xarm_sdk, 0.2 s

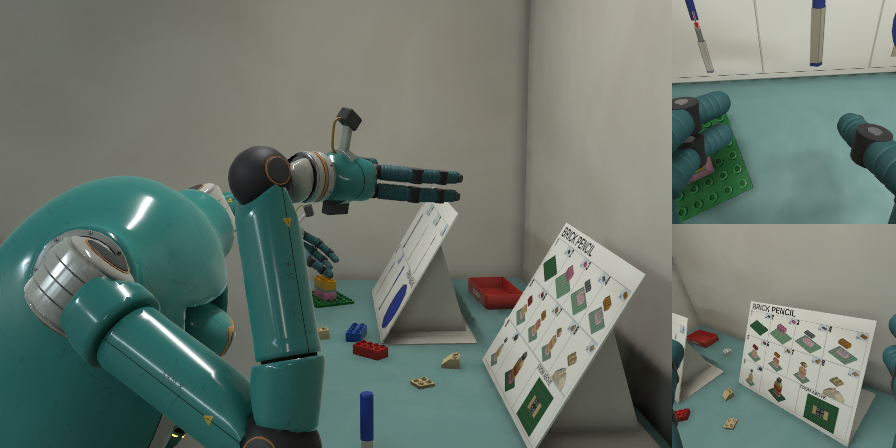R 457 -59 411, 58 81 -7, 80 -58 -12, 126, tips 0 -75 146, 12 74 147, -12 74 147. L 157 721 108, 74 18 -65, 17 -98 -8, 68, tips 0 44 146, 12 -42 147, -12 -42 147. Base. Camera 634 -1199 548, -23 96 -17, 97 23 -1
right.set_servo_cartesian([456.8, -59.2, 411.3, -120.9, -82.1, -4.8])
right.set_gripper_position(850)
right.move_thumb(0.0, -74.9, 145.6)
right.move_index(11.5, 73.6, 146.7)
right.move_middle(-11.5, 73.6, 146.7)
left.set_servo_cartesian([157.1, 721.1, 107.9, -172.8, -48.9, 4.4])
left.set_gripper_position(460)
left.move_thumb(0.0, 43.7, 145.7)
left.move_index(11.5, -41.7, 146.7)
left.move_middle(-11.5, -41.6, 146.6)
base.move(0.0, 0.0, 0.0)

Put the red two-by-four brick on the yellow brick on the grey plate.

right.set_servo_cartesian([456.8, -59.3, 411.2, -120.9, -82.1, -4.8])
left.set_servo_cartesian([180.0, 675.4, 107.9, -171.3, -49.2, -3.7])
left.set_gripper_position(484)
left.move_thumb(0.0, 45.1, 145.7)
left.move_index(11.5, -43.5, 146.7)
left.move_middle(-11.5, -44.4, 146.6)
